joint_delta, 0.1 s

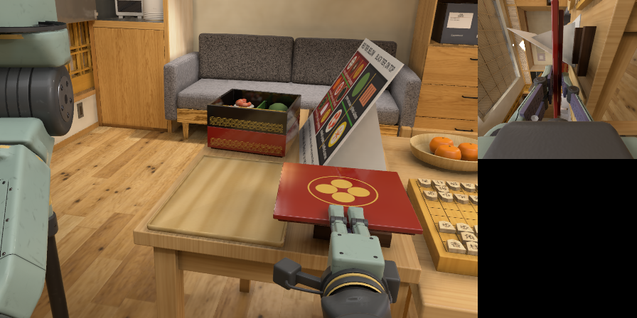R joints 72 55 -73 89 143 -85 14, 696 -10 842, -5 100 0, 0 0 -100, 13. Torso joints 558. Base. Camera 658 -538 1133, -19 91 -37, 98 21 2

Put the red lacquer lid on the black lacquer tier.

R557483490571499515530487 B500500500
